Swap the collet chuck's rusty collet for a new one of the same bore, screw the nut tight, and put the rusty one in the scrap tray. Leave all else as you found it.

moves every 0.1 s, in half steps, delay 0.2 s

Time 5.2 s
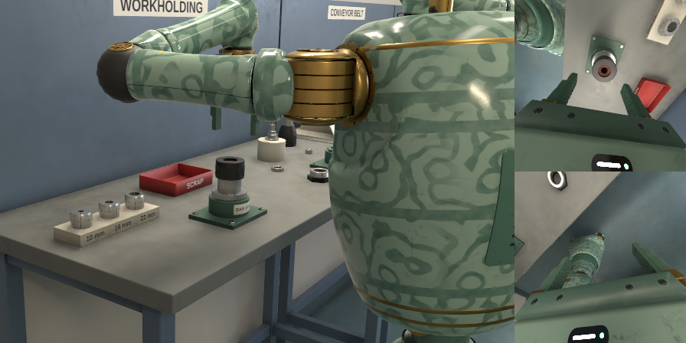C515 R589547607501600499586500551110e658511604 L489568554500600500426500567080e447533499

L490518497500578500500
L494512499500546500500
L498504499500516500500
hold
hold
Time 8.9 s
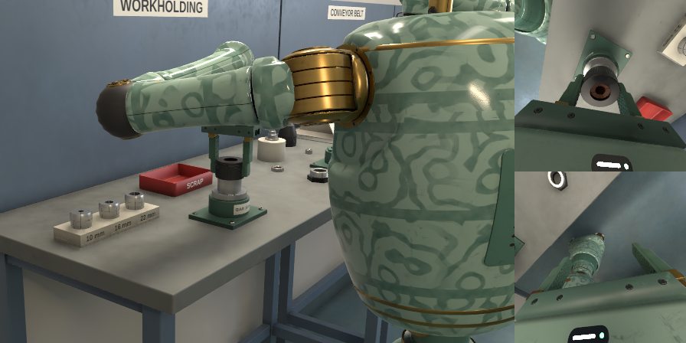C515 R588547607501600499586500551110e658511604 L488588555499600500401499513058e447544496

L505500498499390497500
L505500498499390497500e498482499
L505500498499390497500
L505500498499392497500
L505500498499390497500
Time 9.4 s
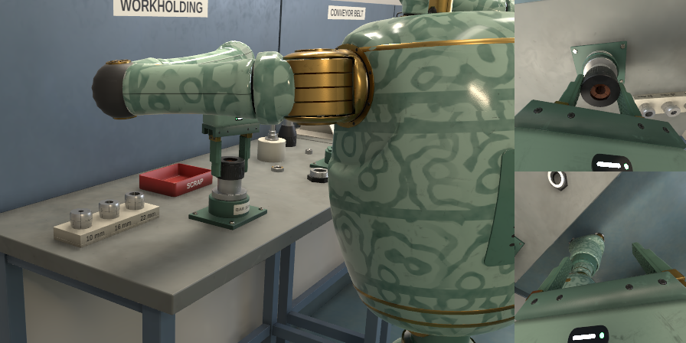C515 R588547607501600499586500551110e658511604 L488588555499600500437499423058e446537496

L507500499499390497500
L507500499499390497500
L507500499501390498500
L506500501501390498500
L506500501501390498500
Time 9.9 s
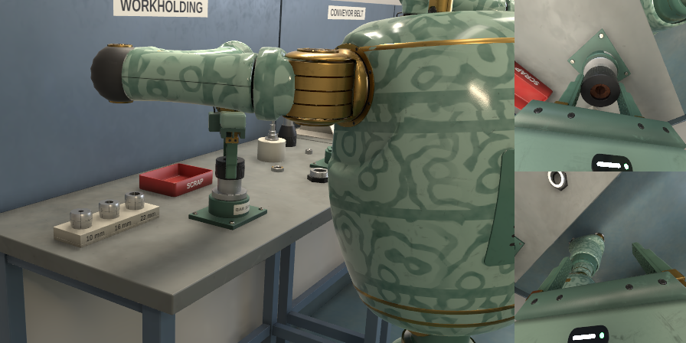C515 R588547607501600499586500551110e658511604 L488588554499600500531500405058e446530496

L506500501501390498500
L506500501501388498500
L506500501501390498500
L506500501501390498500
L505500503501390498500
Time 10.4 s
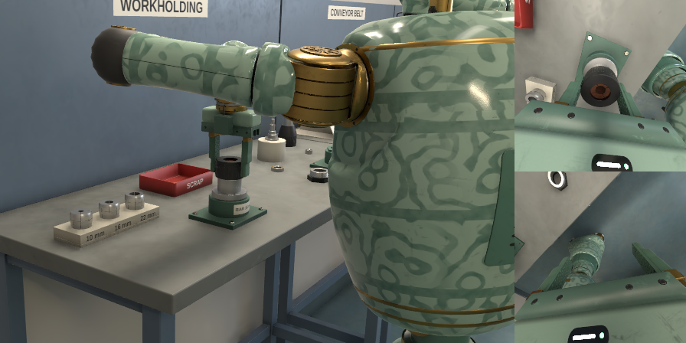C515 R588547607501600499586500551110e658511604 L488588554499600500597501477058e447523496

L505500503501390498500
L505500503501390498500
L503502502501390498500
L503502502501390498500
L503502502501390498500
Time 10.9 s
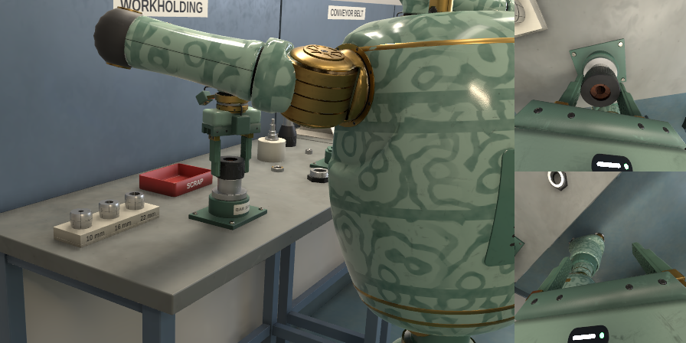C515 R589547607501600499586500551110e658511604 L488588554499600500564501577058e448516497

L503502502501392498500e507482504
L503502502501410498500
L503502502501428498500
L506502501501440498500e516462509
L506502501501450498500e534426517
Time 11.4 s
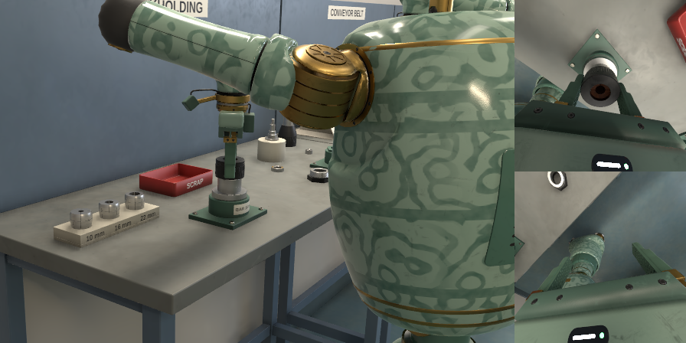C515 R589547607501600499586500551110e658511604 L488588554500600500488500599058e450511498

L504502500500472500500
hold
hold
L504502500500500500500
L504502500500506500512
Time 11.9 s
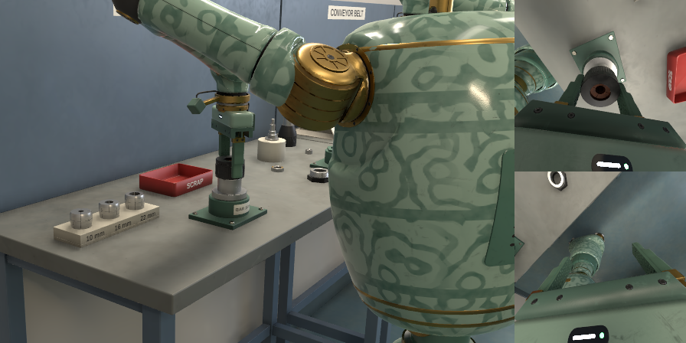C515 R588547607501600499586500551110e658511604 L488588554500600500460500592058e454501499

L503500499500522500500
L500498500500546500500
L498496499502578501500
L500498500502600501500
L501500498500608500500
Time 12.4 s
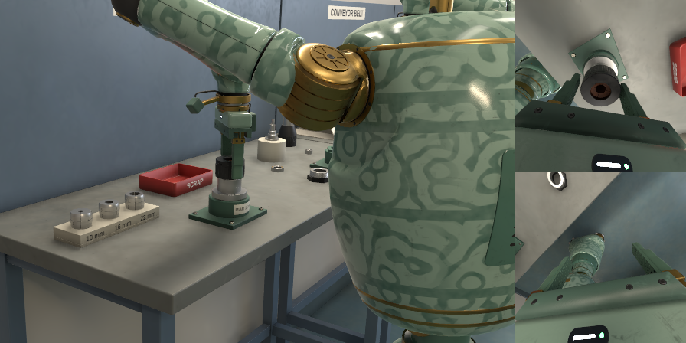C515 R589547607501600499586500551110e658511604 L489588555500600500483500599070e452504499

L500500500500610500500
L500498500500612500500
L501500498502610501500
L501500498502608501500
L498500499500610500500
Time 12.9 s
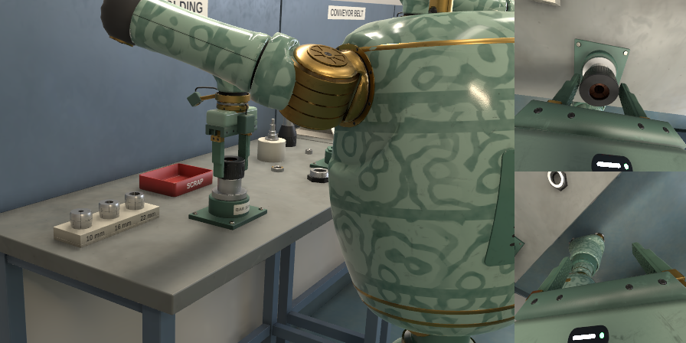C515 R589547607501600499586500551110e658511604 L489588555500600500580500560070e449512497

L500500500500610500500
L500500500502610501500
L501500498502610501500e497516498
L501500498500610500500
L501498498500610500500
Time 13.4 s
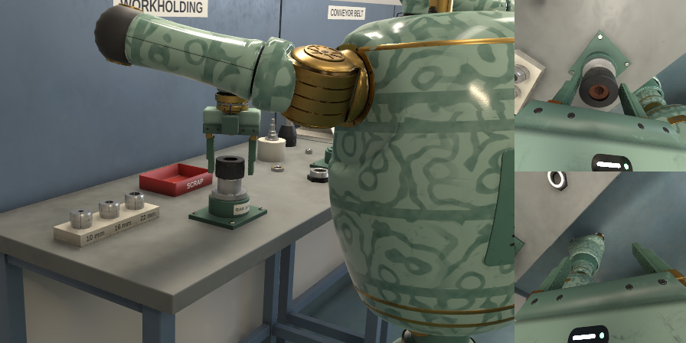C515 R589547607501600499586500551110e658511604 L489588555500600500596500473070e447518496

L500500500502610501500
L500500500502610501500
L501500498502610501500
L501498498502610501500
L498500499502610501500
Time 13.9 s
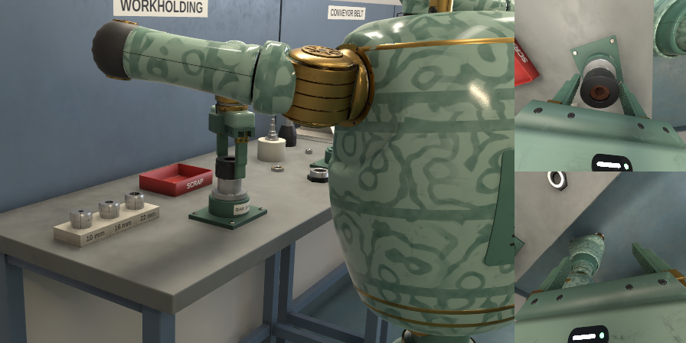C515 R589547607501600499586500551110e658511604 L489588555500600500518500402070e446525496

L498500499500610500500
L501500498500610500500
L503498499502612501500
L500500500502610501500
L500500500502610501500
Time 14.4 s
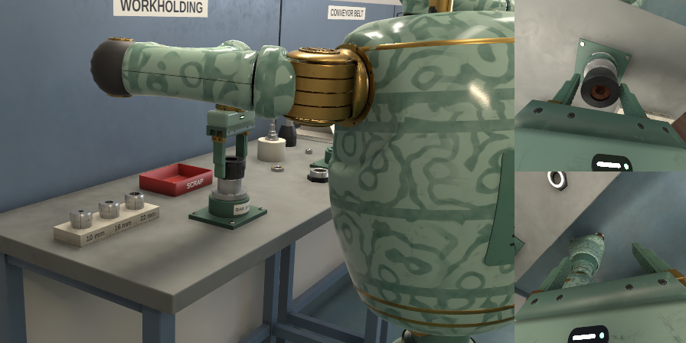C515 R589547607501600499586500551110e658511604 L489588554501600500434500425070e446532496

L501500498502610501500
L501500498500610500500
L501500498500610500500
L500498500500610500500
L500498500502610501500
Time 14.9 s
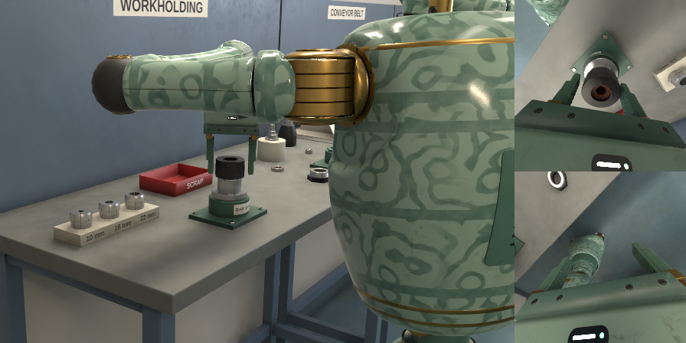C515 R589547607501600499586500551110e658511604 L489588554500600500404500527070e446538496

L500500500502610501500
L501500498500602500500
L501500498500588500500
L501500498500578500500e508540502
L501500498500564500500e518570508
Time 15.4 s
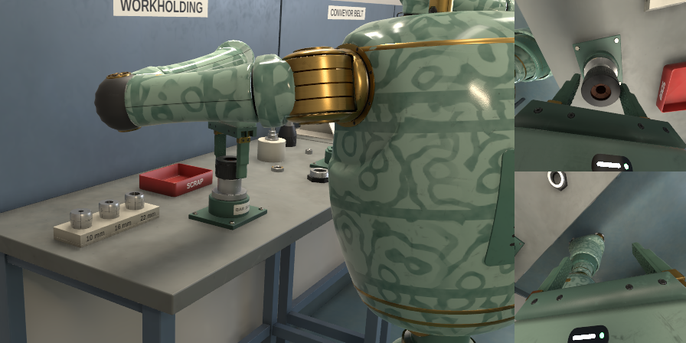C515 R589547607501600499586500551110e658511604 L489588554500600500458500591070e447545496

L500500500500536500500
hold
hold
L501500498
L501500498500494500460
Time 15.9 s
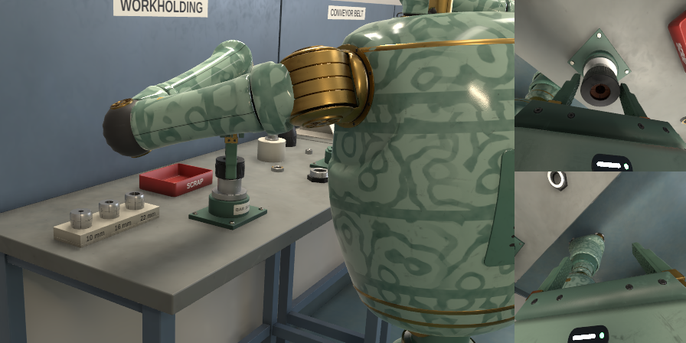C515 R589547607501600499586500551110e658511604 L489588555500600500494500600070e450554498

L501500498500480500460
L500500500500458500460e498494499
L501500498500426500490
L501500498498402499490
L501500498498392499490
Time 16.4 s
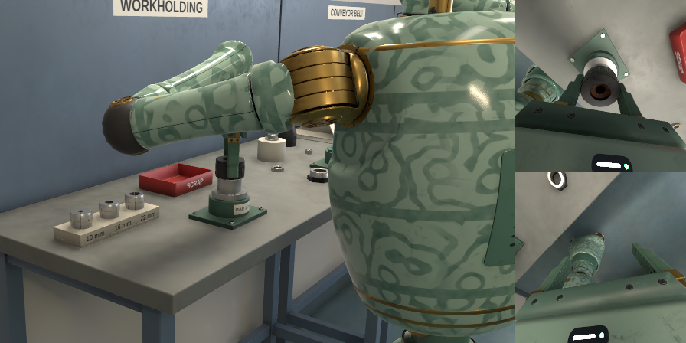C515 R589547607501600499586500551110e658511604 L489588555500600500472500596058e449552497

L501500498498388499500
L502500497498388499500
L502500497498388499500e495476497
L502500497498390499500
L502500497499390497500
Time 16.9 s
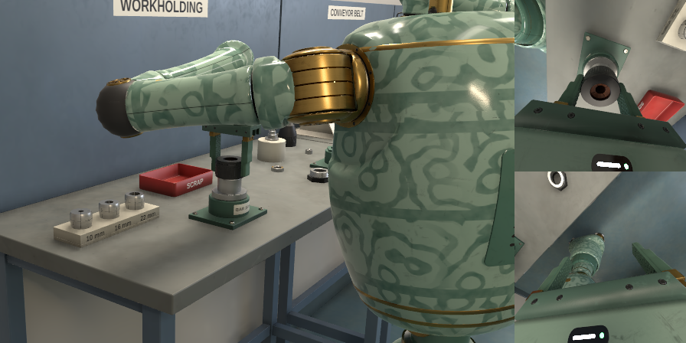C515 R589547607501600499586500551110e658511604 L488588555499600500404499529058e447544496

L505500496499390497500
L505500496499390497500
L505500496499390497500
L506500497499390497500
L506500497499388497500
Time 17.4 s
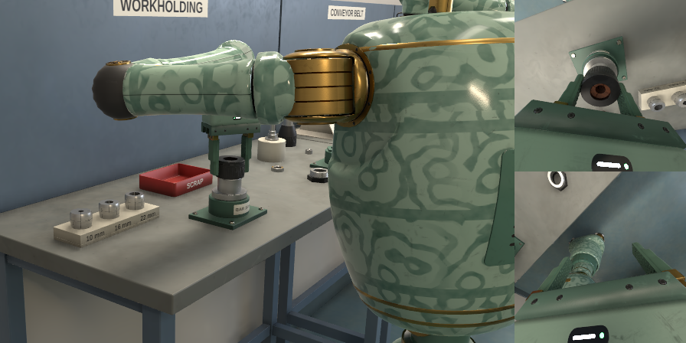C515 R588547607501600499586500551110e658511604 L488588555499600500424499435058e446536496

L506500497500388496500
L505500498500390496500
L507500499501390498500
L507500499501388498500
L507500499501388498500
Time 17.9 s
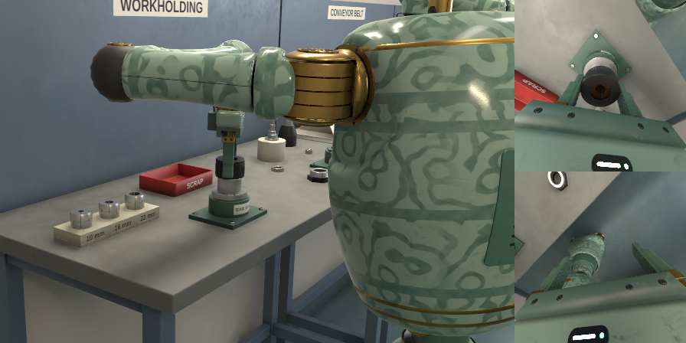C515 R588547607501600499586500551110e658511604 L488588554499600500515500401058e446529496

L506500501501390498500
L506500501501390498500
L506500501501390498500
L505500503501390498500
L505500503501390498500
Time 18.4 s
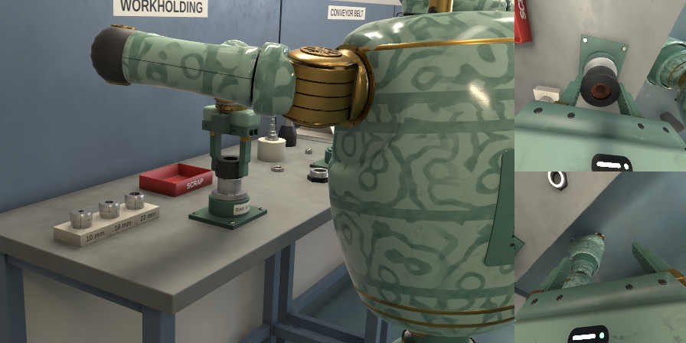C515 R588547607501600499586500551110e658511604 L488588554499600500592501461058e447523496

L503500502501390498500
L503500502501390498500
L503500502501390498500e505480503
L503500502501388498500
L503500502501390498500
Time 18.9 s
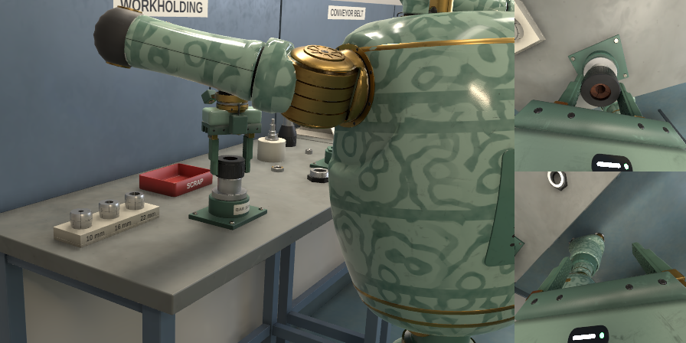C515 R589547607501600499586500551110e658511604 L488588554499600500582501558058e448516497

L503502502501390498500
L502502501501396498500
L502502501501416498500
L502502501501434498500
L504502500501440498500e513466505
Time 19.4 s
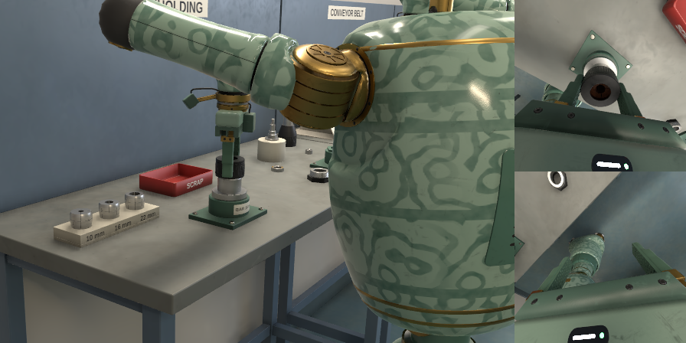C515 R589547607501600499586500551110e658511604 L488588554499600500498500600058e450510498

L503502499501452498500e528440511
L503502499501476498500
hold
L503502499500500500500
hold
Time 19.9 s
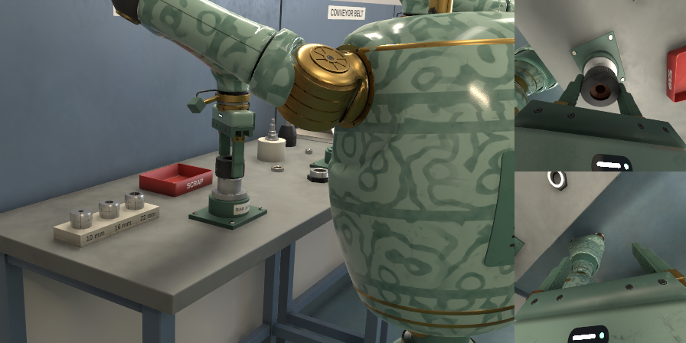C515 R589547607501600499586500551110e658511604 L488588554500600500460500592058e454501499

hold
L503500499500516500511
L503498499500538500500
L501498498500570500500
L500498500500596500500
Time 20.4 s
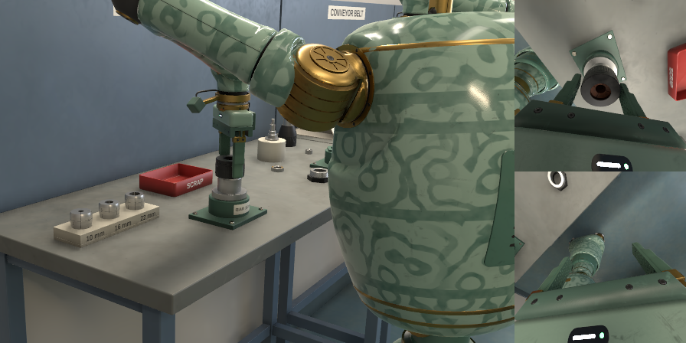C515 R589547607501600499586500551110e658511604 L489587554500600500478500597069e453502499

L498500499502610501500
L500500500502610501500
L501500498500610500500
L501500498500610500500
L500500500500610500500
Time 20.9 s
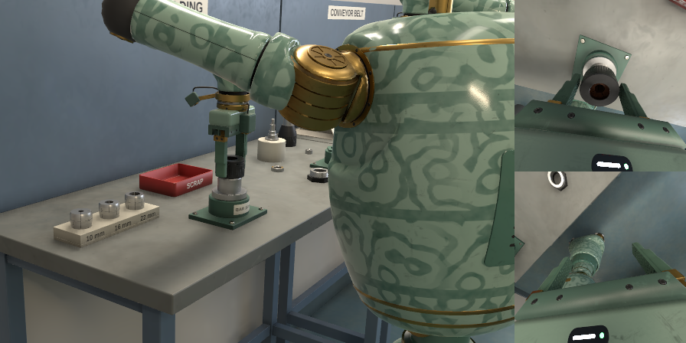C515 R589547607501600499586500551110e658511604 L489587554500600500562500579069e450510498

L500500500500610500500
L501500498502610501500
L501500498502610501500e495520497
L499498497500610500500
L500498500500610500500
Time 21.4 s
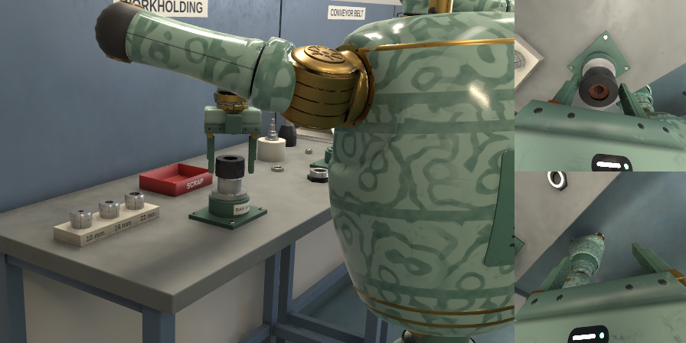C515 R589547607501600499586500551110e658511604 L489588554500600500599500489069e448517497

L500500500502610501500
L500500500502610501500
L501500498502610501500
L501500498500610500500
L500500500500610500500
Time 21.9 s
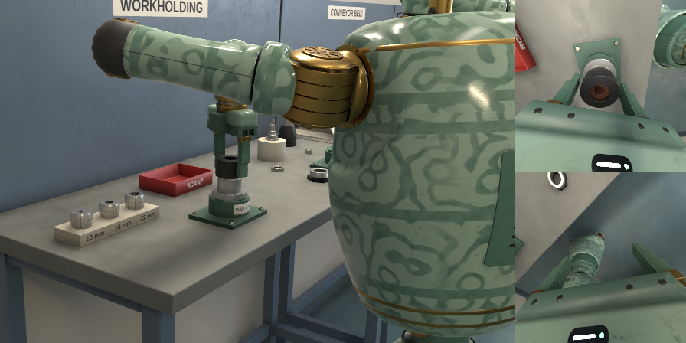C515 R589547607501600499586500551110e658511604 L489587555500600500543500410069e446524496

L500500500502610501500
L500500500502610501500
L501498498502610501500
L501498498502610501500
L499500497502610501500
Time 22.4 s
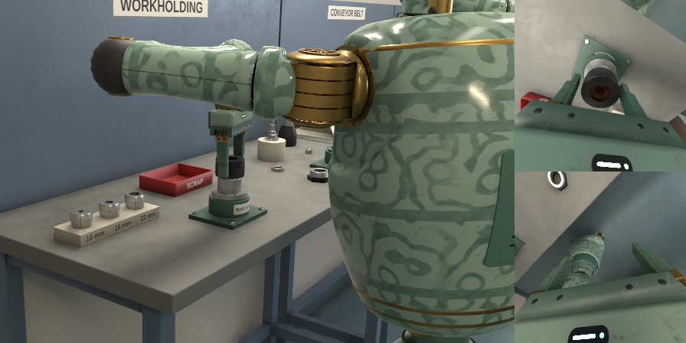C515 R589547607501600499586500551110e658511604 L489587554500600500438500421069e446530496

L500500500500610500500
L500500500500610500500
L501500498500610500500
L501500498502610501500
L500500500502610501500
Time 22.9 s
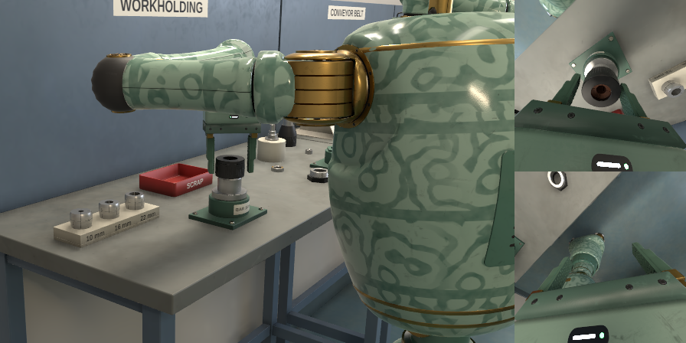C515 R589547607501600499586500551110e658511604 L489587554500600499401500510069e446537496

L500500500500612500500
L501500498500610500500
L501500498500606500500
L501500498502596501500
L500500500500586500500e508532502
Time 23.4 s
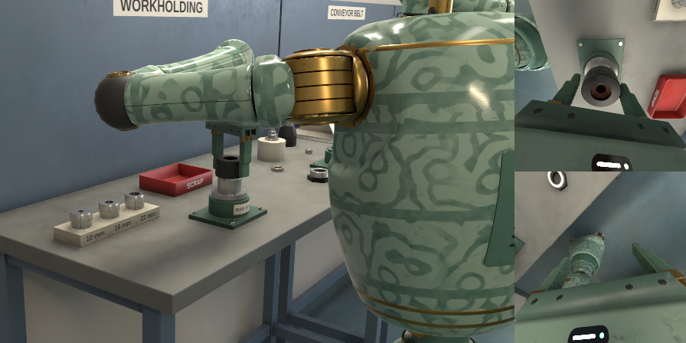C515 R589547607501600499586500551110e658511604 L489587554500600499447500585069e447544497

L500500500500572500500e518560505
L500500500500540500500e516554504
hold
hold
hold
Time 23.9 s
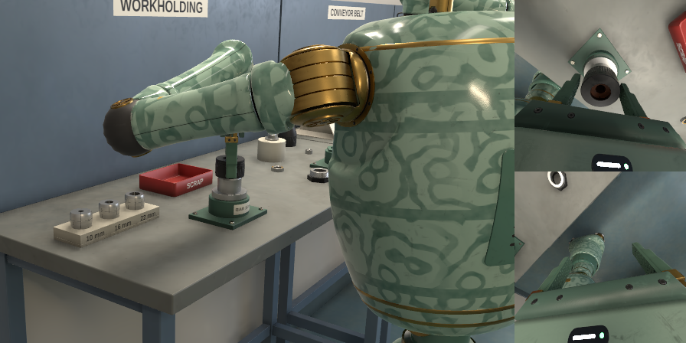C515 R589547607501600499586500551110e658511604 L489588555500600500495500600069e450554498

L501498498500482500460
L501498498500462500460
L500498500500432500460
L501500498500404500490
L501500498500392500490
